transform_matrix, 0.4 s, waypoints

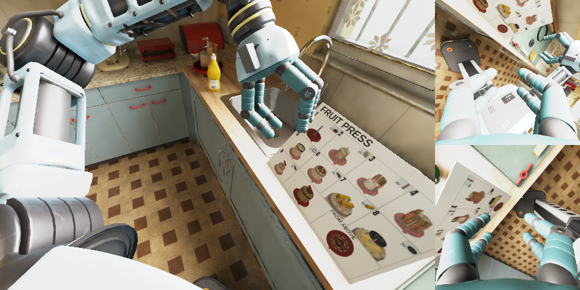R 352 -238 1229, 0 0 -100, -100 -1 0, 54, tips 18 -35 131, 19 35 131, -19 35 131, -19 -35 131. L 361 45 1317, -20 -60 -78, 0 -79 61, 34, tips 19 25 131, 19 -25 131, -19 -25 131, -19 25 131. Base. Head 29 47. Camera 123 37 1492, 60 33 -73, 49 -87 0
right matrix: 0.009 -1.000 0.001 0.352 -1.000 -0.009 0.000 -0.238 0.000 -0.001 -1.000 1.229; gripper: 0.054; thumb: 0.018 -0.035 0.131; index: 0.019 0.035 0.131; middle: -0.019 0.035 0.131; ring: -0.019 -0.035 0.131
left matrix: 0.981 0.002 -0.195 0.361 -0.117 -0.793 -0.598 0.045 -0.156 0.609 -0.777 1.317; gripper: 0.034; thumb: 0.019 0.025 0.131; index: 0.019 -0.025 0.131; middle: -0.019 -0.025 0.131; ring: -0.019 0.025 0.131
base: 0.000 0.000 0.000
head: 0.509 0.816

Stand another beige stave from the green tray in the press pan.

right matrix: 0.009 -1.000 0.001 0.352 -1.000 -0.009 -0.002 -0.237 0.002 -0.001 -1.000 1.229; gripper: 0.055
left matrix: 0.981 0.002 -0.195 0.361 -0.117 -0.792 -0.599 0.045 -0.156 0.610 -0.777 1.317; ring: -0.019 0.024 0.131
base: -0.016 -0.057 0.045
